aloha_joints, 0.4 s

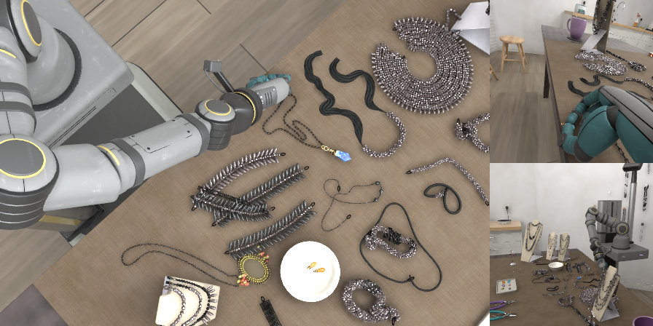R joints 119 61 58 124 -13 6 -25, 352 -260 -2, 31 43 -85, 81 -59 0, 0, tips 15 31 90, 16 44 91, 6 37 56. Torso joints 479. Camera 113 -455 974, 10 11 -99, 73 -68 0
[2.077, 1.073, 1.009, 2.158, -0.223, 0.098, -0.438, 0.00, 0.015, 0.031, 0.090, 0.016, 0.044, 0.091, 0.006, 0.037, 0.056, 0.479]

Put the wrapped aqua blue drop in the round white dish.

[2.119, 1.010, 1.071, 2.177, -0.196, 0.143, -0.413, 0.00, 0.015, 0.032, 0.090, 0.017, 0.042, 0.090, 0.006, 0.037, 0.056, 0.479]
